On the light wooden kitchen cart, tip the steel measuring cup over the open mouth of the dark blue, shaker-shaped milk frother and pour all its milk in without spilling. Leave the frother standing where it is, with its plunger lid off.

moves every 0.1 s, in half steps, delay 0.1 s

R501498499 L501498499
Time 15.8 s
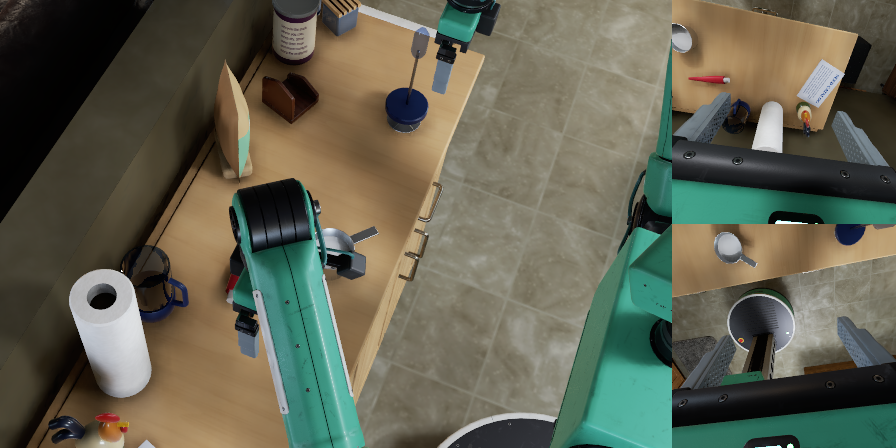C559 R562781489500600500537500593110e652745508 L499779383500600500463500407110e528765305

L504504501501498501500
L511514505504494501500e504498493
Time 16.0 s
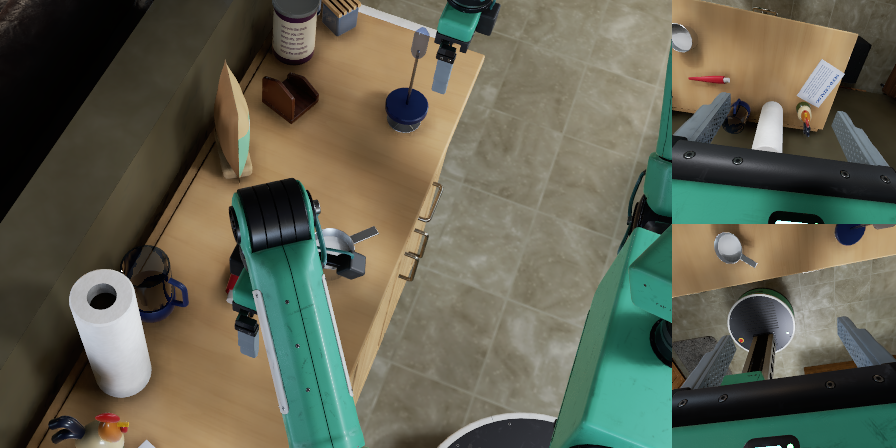C559 R562781489500600500537500593110e652745508 L499779383500600500463500407110e528765305

L519532515507484501500e509494484
L529550525513476501500
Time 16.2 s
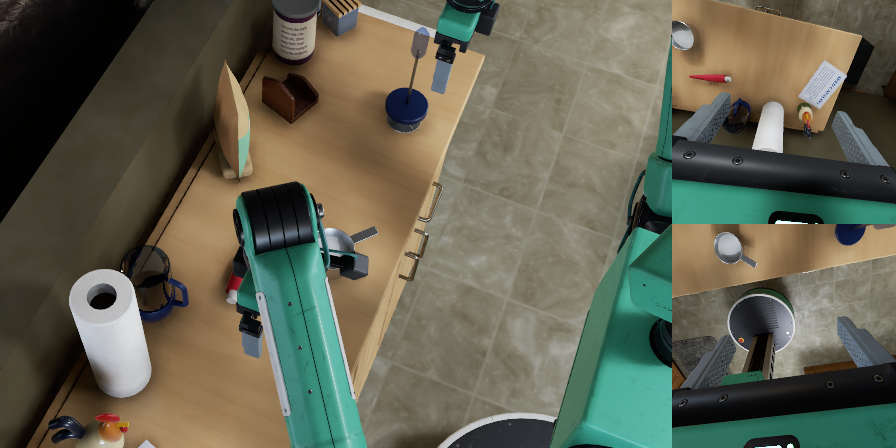C559 R562782489500600500537500593110e651745508 L500782385500600502466502406110e528765304

R504498498 L536570537516468501500e496514475
L541584547520460499500
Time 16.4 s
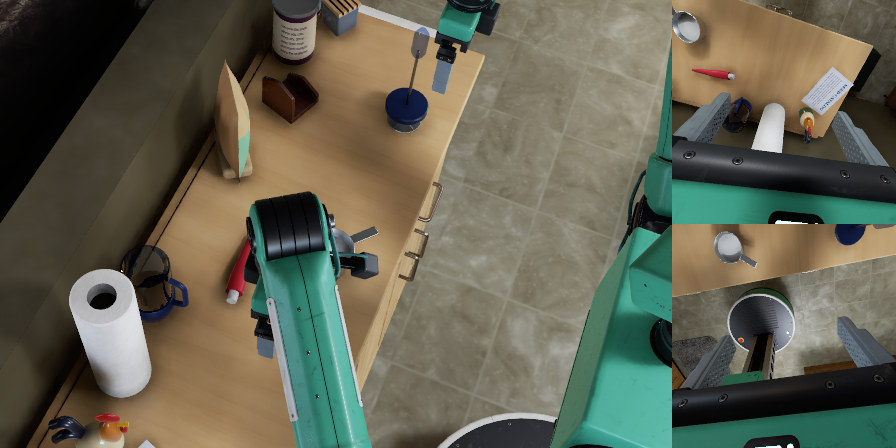C559 R562781489500600500537500593110e651745508 L503788388498600507476506403110e529765302

L544592553524456498500
L547598553525454496500
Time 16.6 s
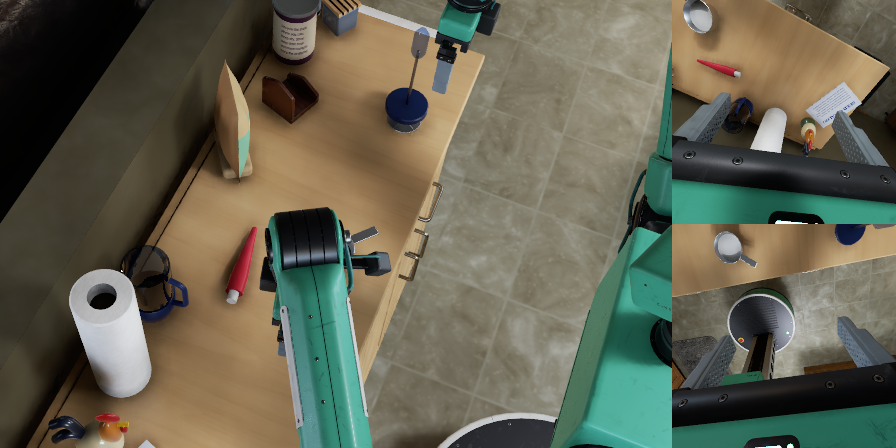C559 R562781488500600500537500593110e652744508 L506795392497599512488511401110e528767299

L547598553527454495500
L542594551528452494500
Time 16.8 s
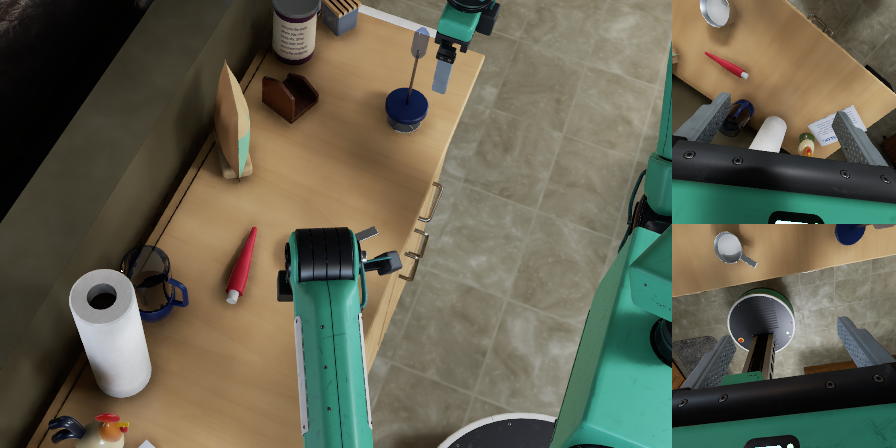C559 R562781489500600500537500593110e652744508 L512809399495597522509522403110e527771297

L538592550528452491500
L537588549529454489500
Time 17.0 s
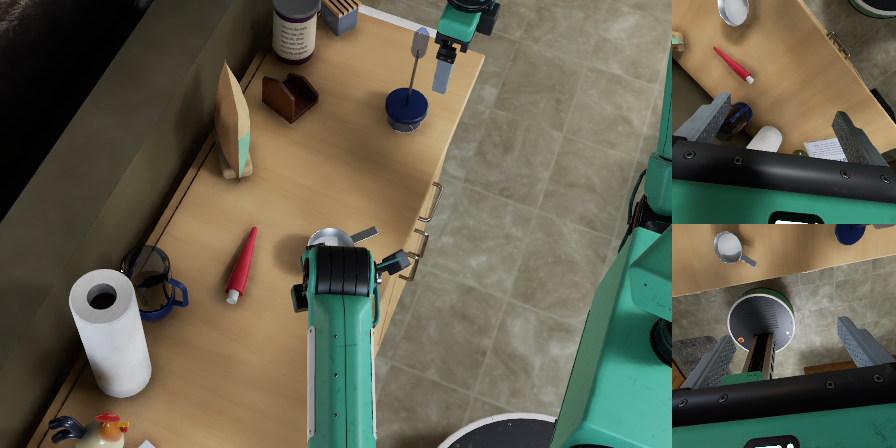C559 R562781489500600500537500593110e652744508 L515816404493596528522529407110e525774296

L535586550531454485500
L532584547532454484500e485524510
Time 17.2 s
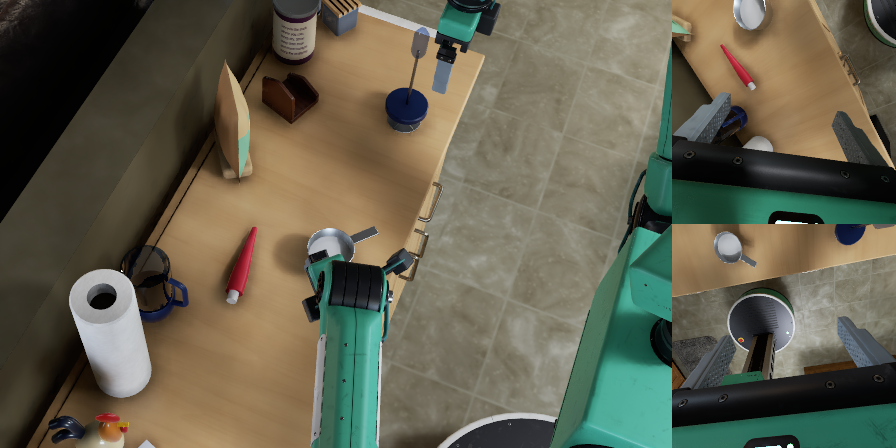C559 R562781489500600500537500593110e652744508 L520828410491592539543539418110e524777296

L530580547531454482500
L527576547531458482500
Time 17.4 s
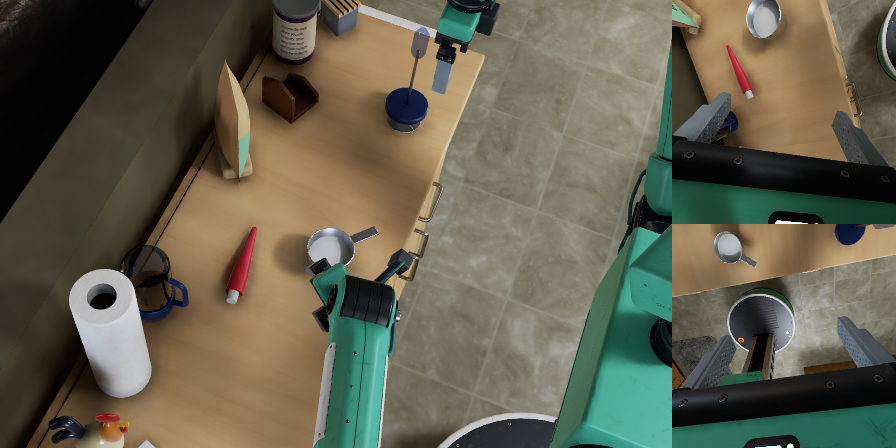C559 R562781489500600500537500593110e652744508 L523837415489587547558544432110e522779297

L525572546531458479500
L524566542533460476500
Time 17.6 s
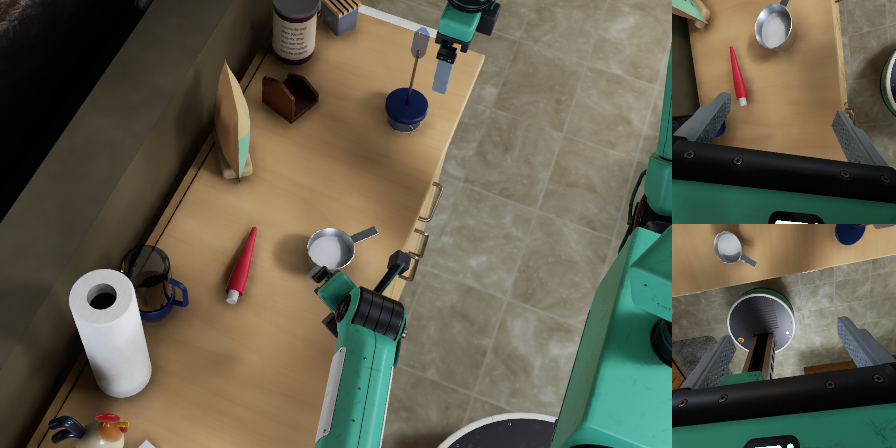C559 R562781489500600500537500593110e652744508 L525846421487583555571546447110e520781300

L521560539533462474500
L517556538533464474500
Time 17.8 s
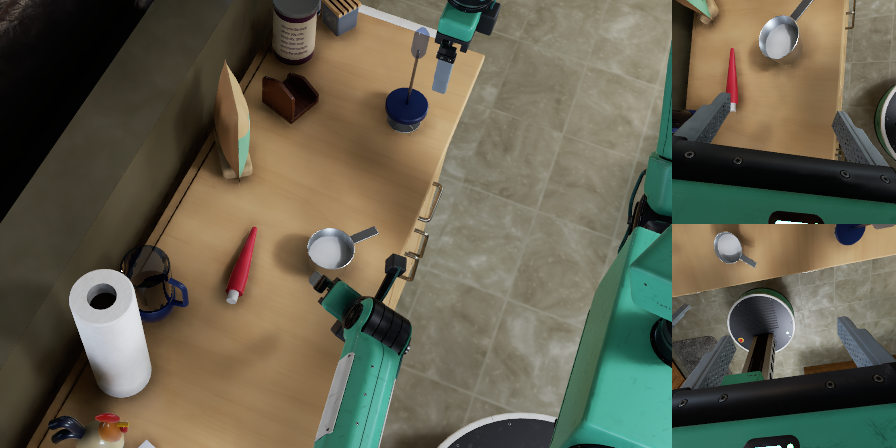C559 R562781489500600500537500593110e652744508 L528852425485577562582545464110e517786302

L514554541533464471500
L511550541533466471500e472616518
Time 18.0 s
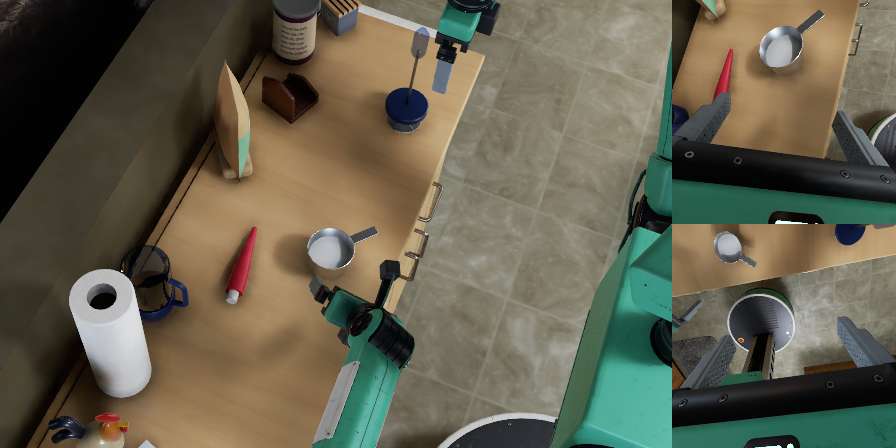C559 R562781489500600500537500593110e652744508 L529857428484572567588541477110e514795304

L507550539533466468500
L502548538534468467500
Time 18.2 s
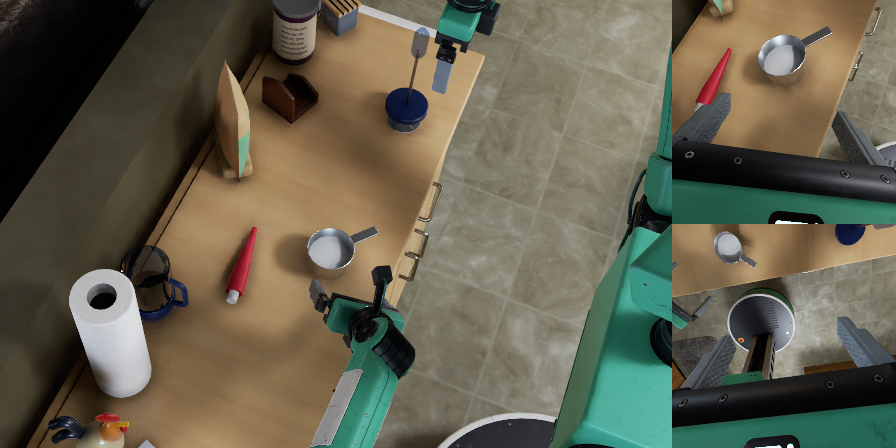C559 R562781489500600500537500593110e652744508 L530864434483564575595530497110e511807306

L498544534533472468500
L496534527529478472500e508614500
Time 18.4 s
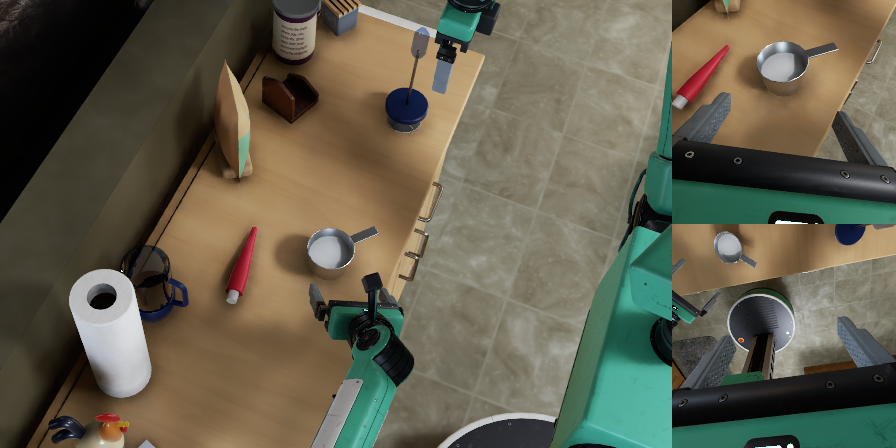C559 R562781489500600500537500593110e652744508 L530868437482559579598520507110e509821307

L498522517522484480500
L500512511515490487500
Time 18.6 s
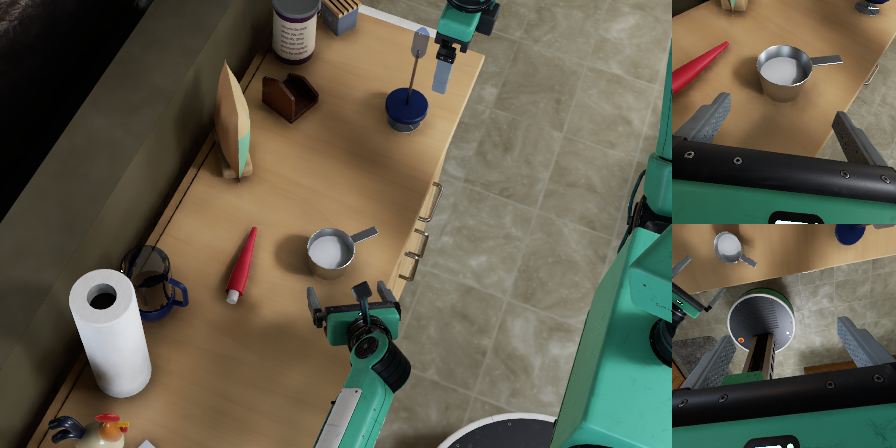C559 R562782489500600500537500593110e652745508 L530872441481552583598508518110e510834307

L500506506508494491500
hold
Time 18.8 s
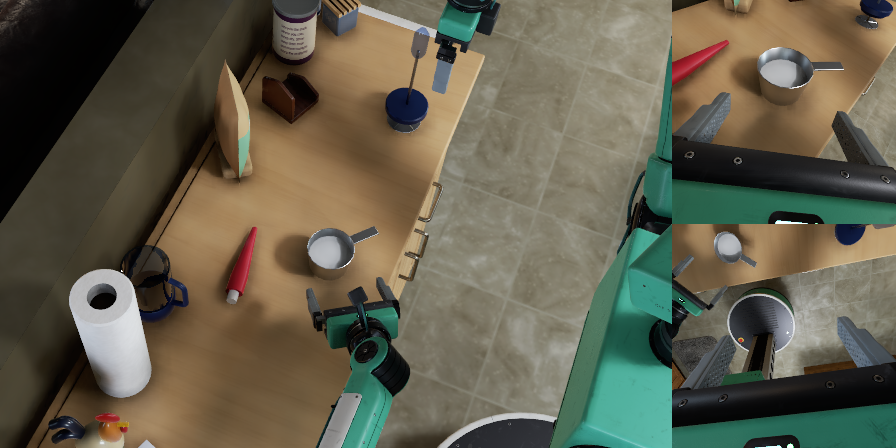C559 R562781489500600500537500593110e652745508 L529874442480547586597501522110e511841307

hold
hold
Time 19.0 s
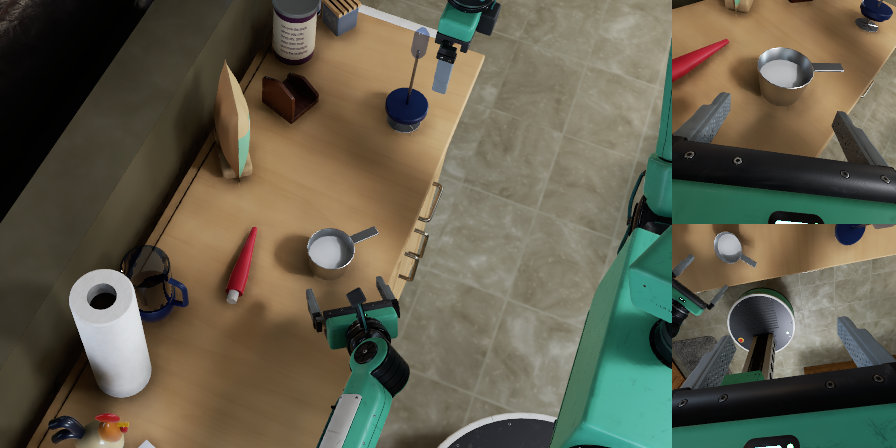C559 R562781489500600500537500593110e652745508 L529874442480547586597500523110e512842307

hold
hold
L503496497
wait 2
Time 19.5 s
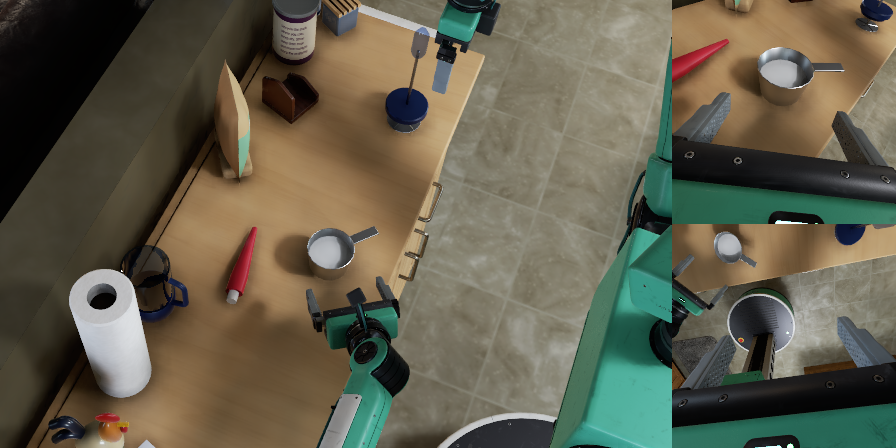C559 R562781489500600500537500593110e652745508 L529874442480547586597500523110e512842307

hold
L499502507
L495510520
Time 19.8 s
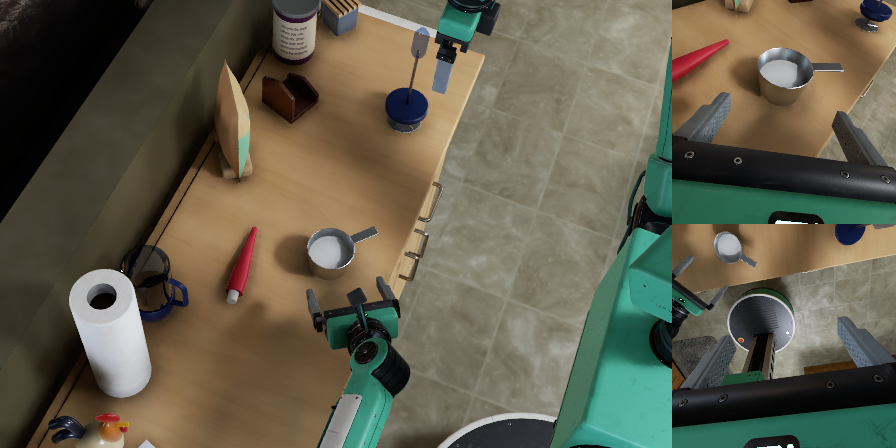C559 R562781489500600500537500593110e652745508 L529874442480547586597500523110e512842307

L490520540e495510540
L486528556
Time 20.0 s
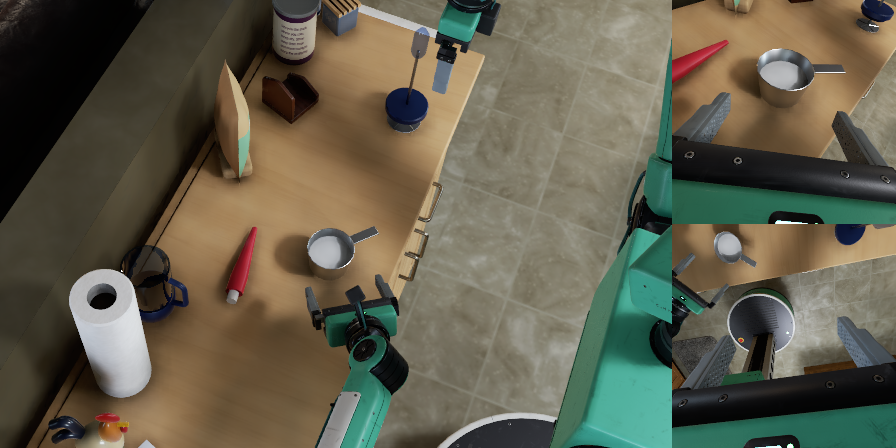C559 R562781489500600500537500593110e652745508 L529875444480547586597500523110e511843309

L485530560
L485532560e500520558
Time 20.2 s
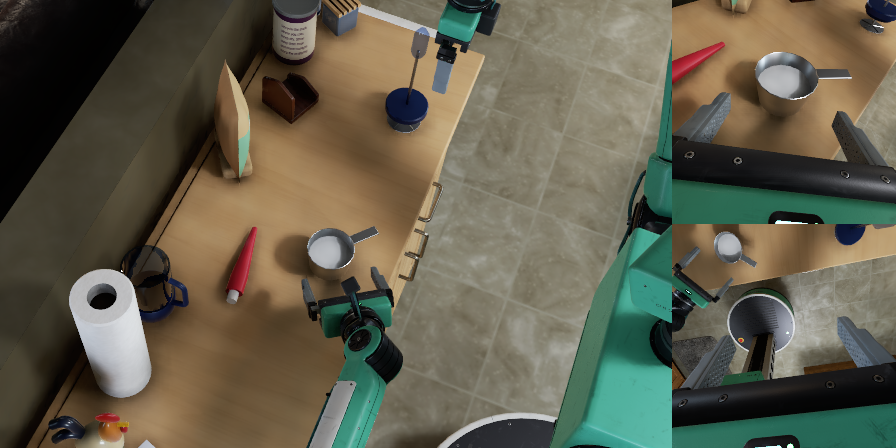C559 R562781489500600500537500593110e652745508 L527878450480547586597500523110e511844315

L489528558
L492524555
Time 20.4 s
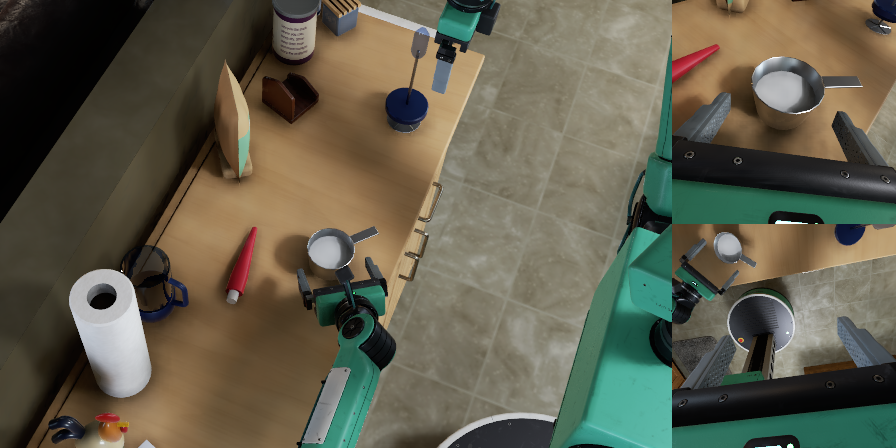C559 R562782489500600500537500593110e652745508 L525882457480547586597500523110e511847321

L494518541
L495510523
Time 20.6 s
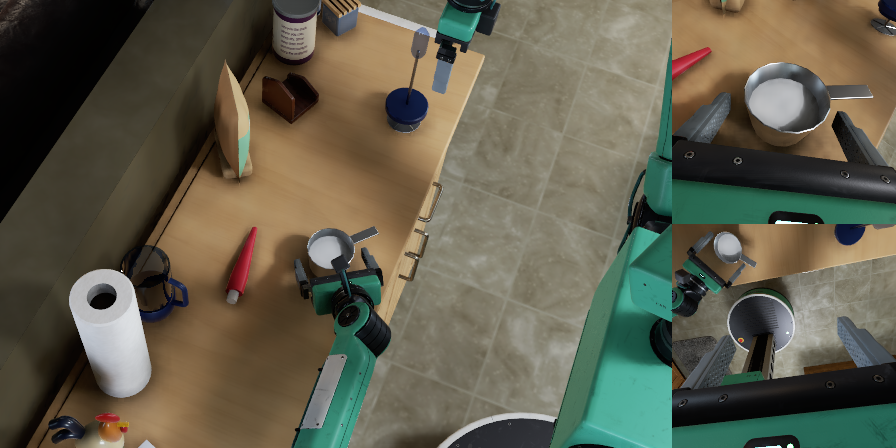C559 R562781489500600500537500593110e652745508 L524885463480547586597499523110e511849327

R501498496 L499504507
hold
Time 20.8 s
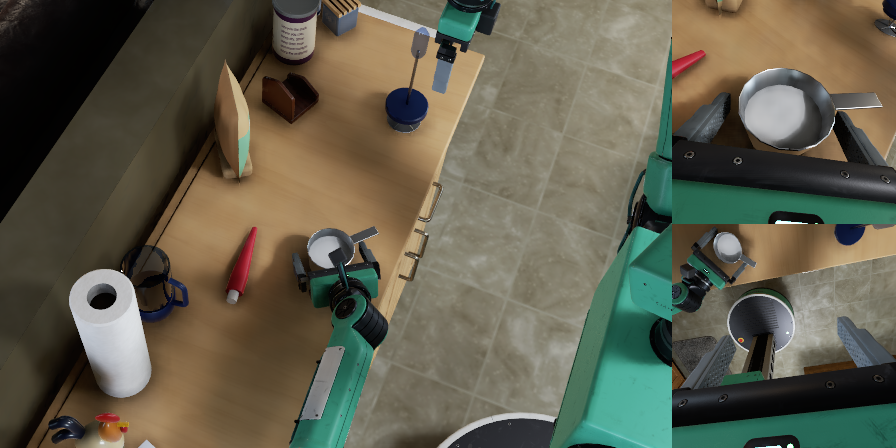C559 R562782489500600500537500593110e652745508 L523886466480547586597500523110e511850330

hold
L501498499501500501460
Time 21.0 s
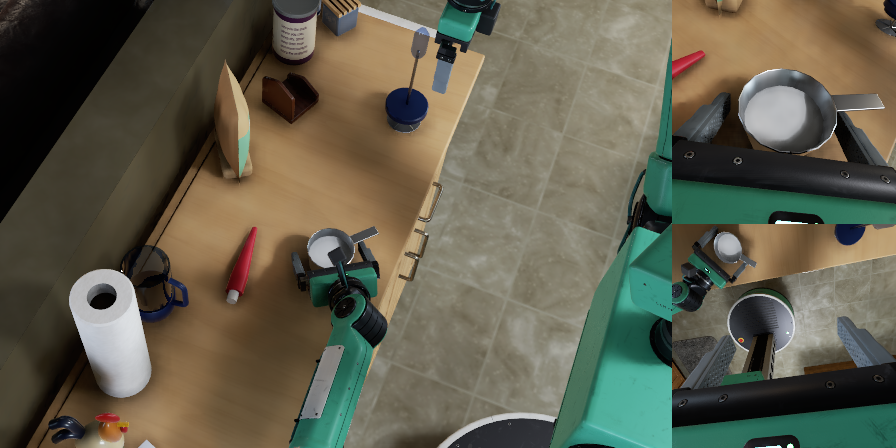C559 R562782489500600500537500593110e652745508 L523887467480547586597500523110e512850330

L501498499500500500460e497494503
L501498499500500500460
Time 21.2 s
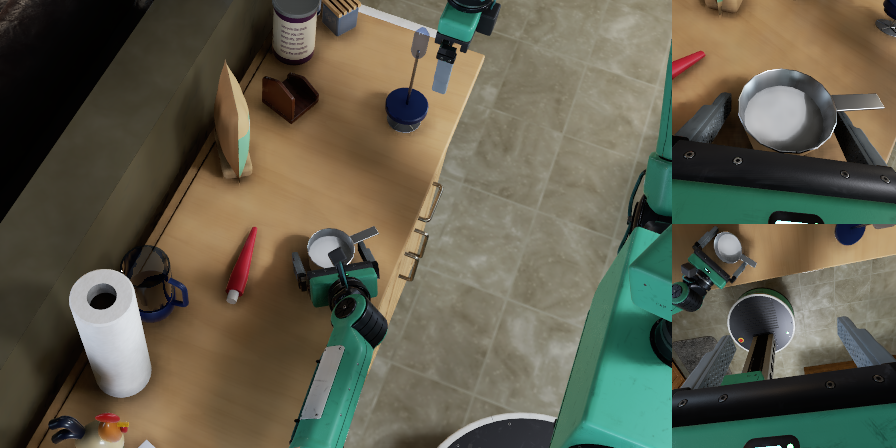C559 R562782489500600500537500593110e652745508 L523887467480547586597500523098e512851330

L501498499500500500460
L503498497500500500490
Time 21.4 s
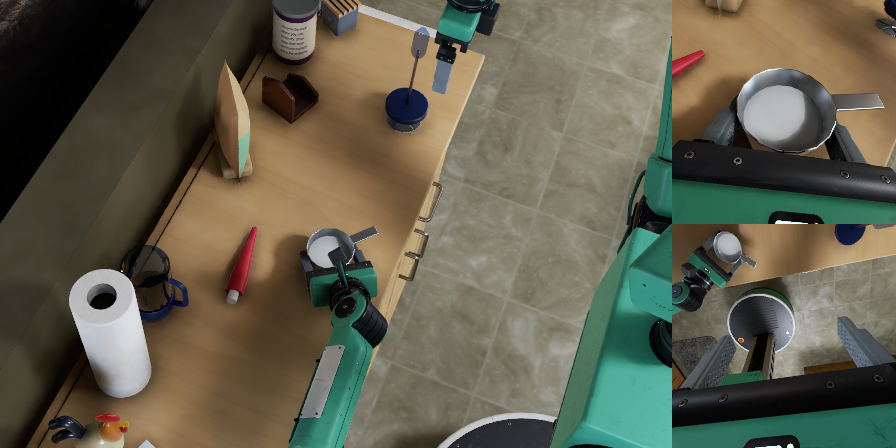C559 R562782489500600500537500593110e652745508 L523887467480547586597500523080e511850330

L503498497500500500490
L501498499500500500490
